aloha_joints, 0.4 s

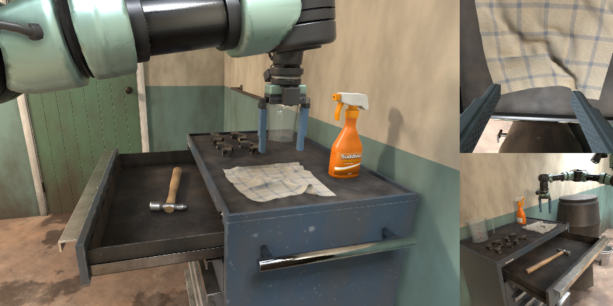R joints -1 99 -93 71 -81 90 -16, 481 310 221, 0 0 -100, 100 -4 0, 80. Torso joints 642. Camera 205 -278 405, 24 92 -30, 97 -25 2
[-0.015, 1.729, -1.616, 1.233, -1.406, 1.576, -0.285, 1.00, 0.642]

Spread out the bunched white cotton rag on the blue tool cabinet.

[-0.052, 1.658, -1.654, 1.067, -1.454, 1.536, -0.591, 0.56, 0.642]
